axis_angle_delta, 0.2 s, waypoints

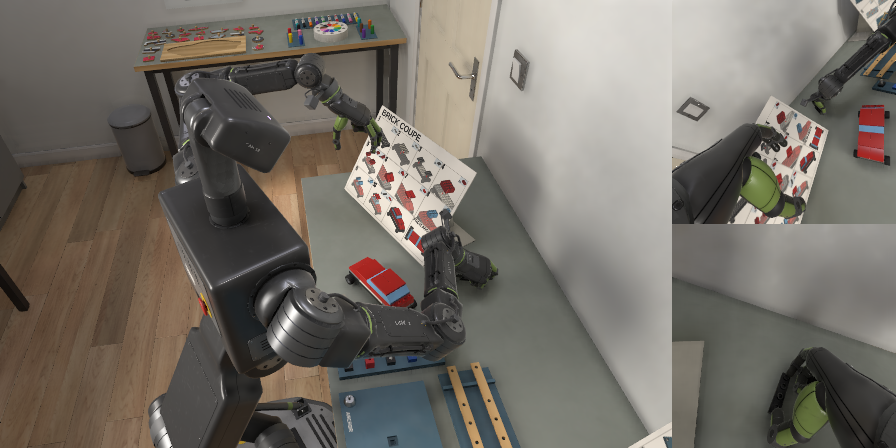R 609 -38 7, 16 19 -97, 77 -64 0, 32, tips 16 15 110, 16 79 110, 6 44 73, -10 40 65, -22 39 59. L 444 269 327, 0 0 -100, -77 64 0, 75, tips 15 -2 124, 24 -92 125, 6 -92 125, -10 -40 66, -21 -40 59. Base. Camera -133 -657 1061, 35 65 -68, 85 -52 -5

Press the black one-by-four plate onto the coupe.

right position: 0.0 0.0 -0.1; rotation: -0.02 1.00 0.00 0.1; gripper: 1.6; thumb: 0.0 0.3 -0.1; index: 0.1 -0.4 -0.2; middle: 0.0 0.0 -0.3; ring: 0.0 0.0 -0.2; little: 0.1 0.0 -0.2
left position: 0.0 0.0 0.0; gripper: 7.5; thumb: 0.0 0.0 0.0; middle: 0.0 0.0 0.0; little: 0.0 0.0 0.0
base: 0.0 0.0 0.0
